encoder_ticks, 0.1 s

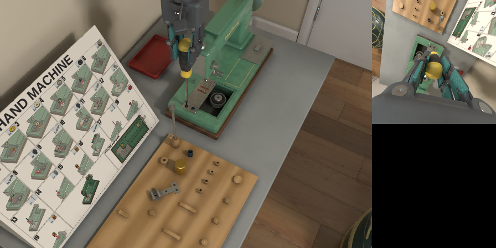R joints 110 13 74 62 113 90 -37, 911 27 247, -1 1 -100, 99 -12 -1, 28. Torso joints 530. Base. Camera 727 605 840, 17 -54 -82, -96 -29 -1
3300,2191,2895,2752,3332,3072,1631,28,530,0,0,2048

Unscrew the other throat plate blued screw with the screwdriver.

3318,2187,2859,2755,3363,3051,1911,0,530,0,0,2048
